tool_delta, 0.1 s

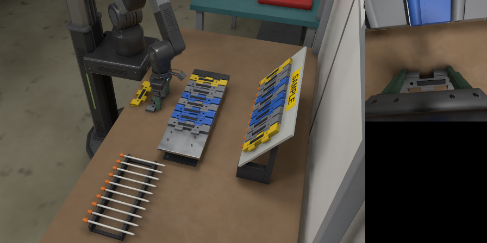R -93 994 1132, -1 100 0, -30 0 -95, 88. Base. Camera 1009, -1 70 71, 100 1 0

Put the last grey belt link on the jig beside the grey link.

R500501492500500500488 B500500500
